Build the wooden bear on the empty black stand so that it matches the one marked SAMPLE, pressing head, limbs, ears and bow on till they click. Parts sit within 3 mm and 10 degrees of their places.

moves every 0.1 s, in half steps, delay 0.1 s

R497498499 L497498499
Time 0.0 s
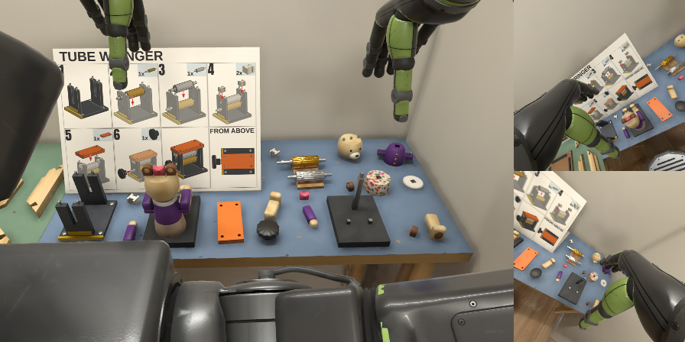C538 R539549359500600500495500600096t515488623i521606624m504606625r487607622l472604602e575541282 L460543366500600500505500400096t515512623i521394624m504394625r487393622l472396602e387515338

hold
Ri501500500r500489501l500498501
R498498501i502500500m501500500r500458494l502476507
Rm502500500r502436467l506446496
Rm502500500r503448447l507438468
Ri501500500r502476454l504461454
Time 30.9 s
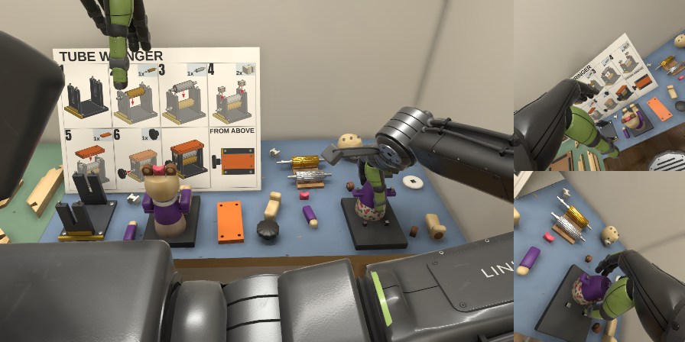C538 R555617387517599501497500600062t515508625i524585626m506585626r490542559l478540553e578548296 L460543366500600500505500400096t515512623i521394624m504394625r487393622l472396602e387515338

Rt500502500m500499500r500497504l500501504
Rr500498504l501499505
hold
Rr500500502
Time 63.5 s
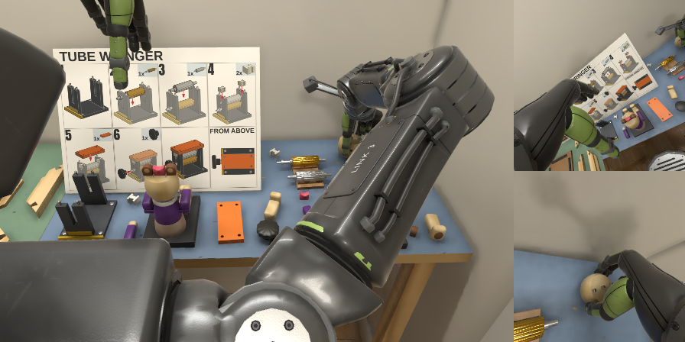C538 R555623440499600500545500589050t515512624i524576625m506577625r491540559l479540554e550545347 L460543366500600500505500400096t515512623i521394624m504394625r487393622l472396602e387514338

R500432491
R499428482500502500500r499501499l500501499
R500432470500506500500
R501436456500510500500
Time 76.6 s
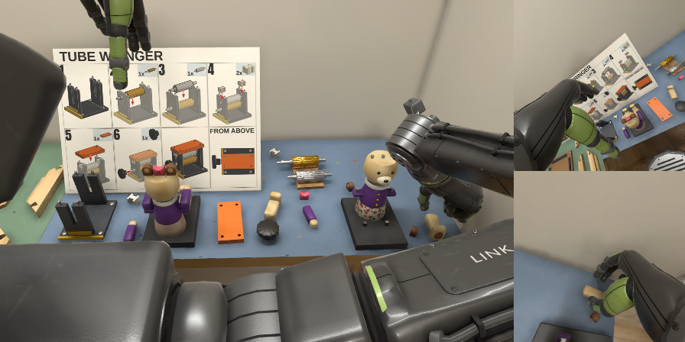C538 R585619380503596528599500490034t515522624i524571625m506571625r490540566l479539560e577547300 L460543366500600500505500400096t515512623i521394624m504394625r487393622l472396602e387515337

R497518499t501505500i500498500m500499500r500500499l500500499
R497524499t501500500i500501500m500501500r499500500
R497528499t501506499i500497500m500497500r500500499
R500526500t500499500i501500500m500499500r500500501
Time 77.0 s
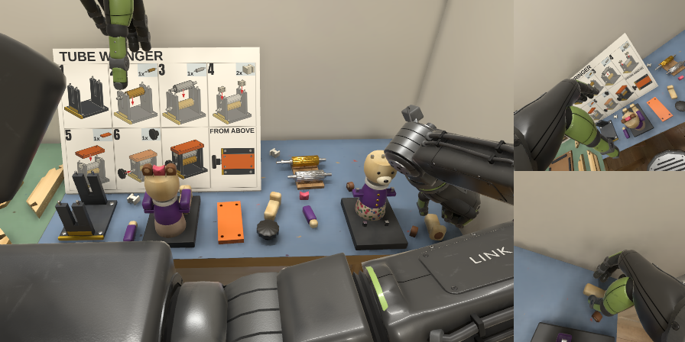C538 R585623380503596528599500490031t515525624i524570625m506571625r490540566l478539559e578550301 L460543366500600500505500400096t515512623i521394624m504394625r487393622l472396602e387515337

R500520500i500499500
R499512498t499497501i500501500l500500501
R497504499
hold
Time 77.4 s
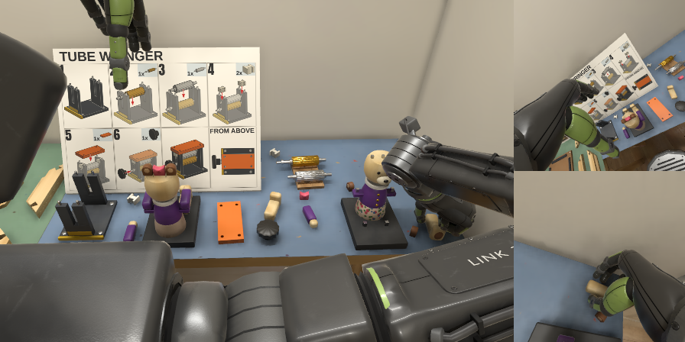C538 R586628381503596528599500490031t515524624i524570625m506570625r490540567l478539559e579553302 L461543366500600500505500400096t515512623i521394624m504394625r487393622l472396602e387515337

Rr500500499
hold
Rt500506500i500495500m500496501
hold
Rt500506500m500496500
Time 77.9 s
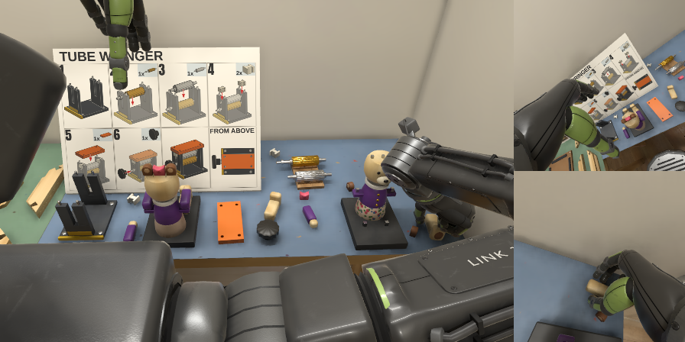C538 R585628381503596528599500490028t515525625i524568625m506568625r490540566l478539560e579553302 L460543366500600500505500400096t515512623i521394624m504394625r487393622l472396602e387515337

Rt500505500i500495500m500494500
Rt500505500i500495500m500494500
Rt500502500i500495500
Rt501507498i499498499m500498498l501500499
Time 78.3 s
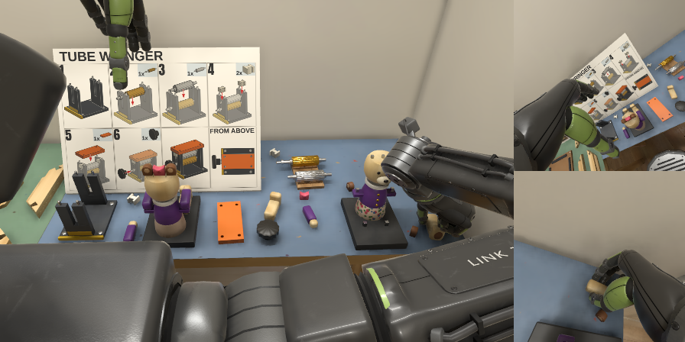C538 R585628381503596528599500490019t515529625i524563626m506563626r490540566l478539560e579553302 L460543366500600500505500400096t515512623i521394624m504394625r487393622l472396602e387515337

Rt502520493i499493497m500493496r500500498l501500497
Rt503531487i498488495m500488493r500500497
Rt503531487i498485495m499486494
Rm499484493r500500497l501500497
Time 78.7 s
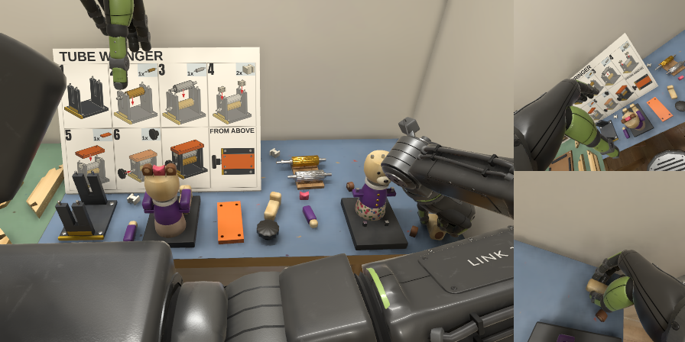C538 R585628381503596528599500490016t515533624i524564625m507564625r490540564l479539557e579553302 L460543366500600500505500400096t515512623i521394624m504394625r487393622l472396602e387515337

Rr500500497
hold
Rr500500497l500500498
hold
R497496499r500501497l500500498
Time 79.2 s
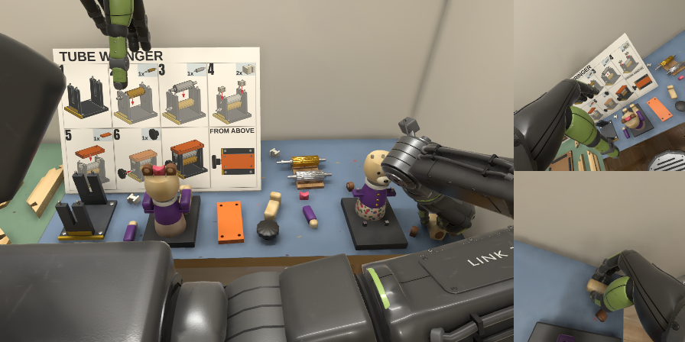C538 R585628381503596528599500490016t515532624i524563625m506563625r491540560l479539555e579553302 L460543366500600500505500400096t515512623i521394624m504394625r487393622l472396602e387515337

R497486499
R497474499e495480496
R497464499r499501499l500501499
R492460498
